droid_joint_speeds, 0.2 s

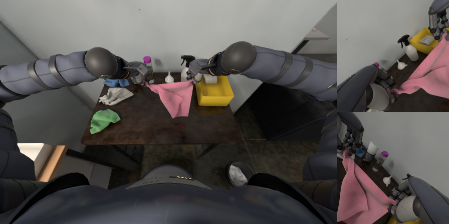R joints 88 50 -80 128 57 -71 61, 493 -102 960, 10 9 -99, 92 36 13, 0, tips 16 43 122, 22 58 125, 4 55 124, -12 53 122, -28 54 110. L joints 88 51 -83 129 54 -71 69, 494 103 951, 10 -13 -99, -96 26 -13, 0, tips 14 -42 122, 22 -56 125, 4 -56 124, -13 -52 122, -28 -54 109. Torso joints 605. Base. Head 0 57. Camera 120 0 1303, 54 0 -84, 0 -100 0

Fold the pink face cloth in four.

[0.18, -0.14, 0.01, -0.28, 0.49, 0.02, -0.85, 1.00, 0.000, 0.000, 0.000, 0.000, 0.000, 0.000, 0.000, 0.000, 0.000, 0.000, 0.000, 0.000, 0.000, 0.000, 0.000, -0.13, 0.12, 0.11, -0.27, 0.45, 0.43, -0.25, 1.00, 0.000, 0.000, 0.000, 0.000, 0.000, 0.000, 0.000, 0.000, 0.000, 0.000, 0.000, 0.000, 0.000, 0.000, 0.000, 0.000, 0.000, 0.000, 0.00, 0.00, 0.00]
